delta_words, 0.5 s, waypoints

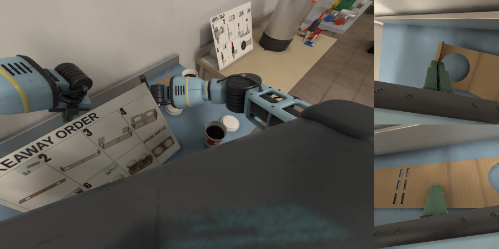R -240 503 461, -60 65 47, 62 0 79, 0. L -485 417 281, -62 75 -22, 57 63 53, 2. Base. Head -19 59. Camera 521, 0 86 52, 100 0 0

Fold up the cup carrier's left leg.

R right 2 down 11 tipnear 1 tipright 1 L right 68 up 35 away 66 tipaway 1 tipright 1 close 2 B500500500 E500500
